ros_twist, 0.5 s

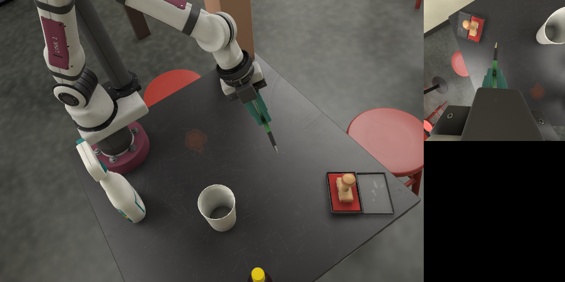R 297 314 950, 23 20 -95, -35 -89 -27, 9. Camera 674 59 1564, -53 18 -83, 52 84 -16

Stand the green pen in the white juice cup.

twist: {linear: {x: 0.092, y: -0.051, z: 0.117}, angular: {x: 0.31, y: 0.45, z: -0.45}}
gripper: {position: 0.000}
